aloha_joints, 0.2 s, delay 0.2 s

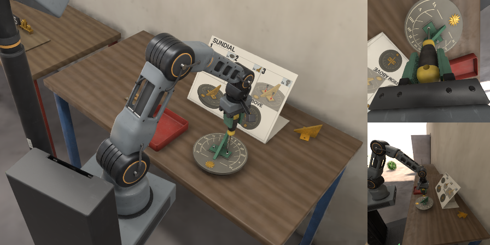R joints 22 25 104 0 51 98, 476 -164 1057, 0 0 -100, -87 49 0, 31. Torso joints 595. Base. Camera -531 -476 1982, 66 33 -67, 47 -88 3
[0.376, 0.429, 1.823, 0.002, 0.890, 1.704, 0.33, 0.595, 0.000, 0.000, 0.000]

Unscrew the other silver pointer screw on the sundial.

[0.375, 0.436, 1.818, 0.003, 0.887, 0.732, 0.01, 0.595, 0.000, 0.000, 0.000]
